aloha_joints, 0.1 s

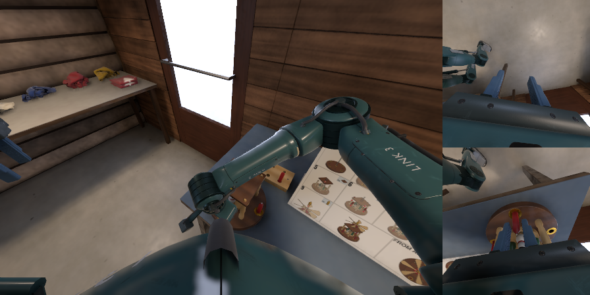R joints 89 4 -113 114 -108 83 -29, 317 -1 71, 21 -16 -96, 61 79 0, 24. L joints 97 93 -77 110 97 -108 -45, 327 469 285, 0 -1 -100, 89 45 0, 51. Torso joints 396. Base. Head 0 43. Camera 112 0 549, 73 0 -69, 0 -100 0
[1.693, 1.628, -1.351, 1.926, 1.693, -1.893, -0.783, 0.46, 1.560, 0.075, -1.970, 1.995, -1.887, 1.448, -0.498, 0.22, 0.396, 0.000, 0.000, 0.000, -0.001, 0.758]

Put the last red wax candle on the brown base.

[1.693, 1.628, -1.351, 1.927, 1.693, -1.893, -0.783, 0.46, 1.576, 0.072, -1.949, 2.007, -1.864, 1.464, -0.494, 0.22, 0.396, 0.000, 0.000, 0.000, 0.000, 0.758]
